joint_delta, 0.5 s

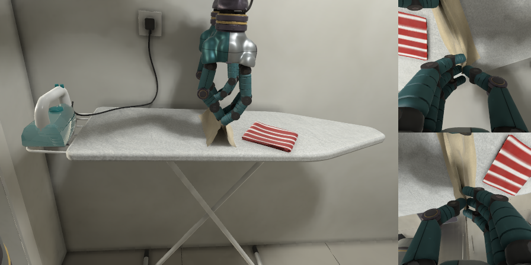R joints -61 88 -24 48 14 62 59, 559 514 983, 2 -1 -100, 98 -19 3, 0, tips 0 -10 229, 37 6 232, 0 17 236, -37 6 232. L joints 58 41 22 83 -38 49 -42, 573 719 986, 2 -1 -100, -92 38 -2, 0, tips 0 9 229, 37 -8 233, 0 -18 236, -37 -8 233. Torso joints 242. Camera 392 -201 1262, 12 89 -43, 99 -10 7

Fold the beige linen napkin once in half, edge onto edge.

R535519498409489563480500t500507497i500500500m500488496r500500500 L478503514453505550502501t500496498i500501500m500510496r500500500
